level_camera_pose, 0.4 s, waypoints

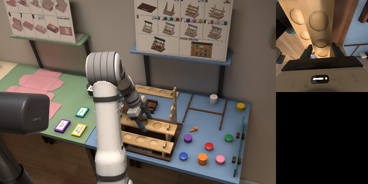R -64 978 896, 32 94 -12, 36 0 93, 68. Base. Camera 1090, -7 66 75, 99 11 0
R484745474532594488536500593068 B500500500

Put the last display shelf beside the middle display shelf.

R484739479520598492540500592068
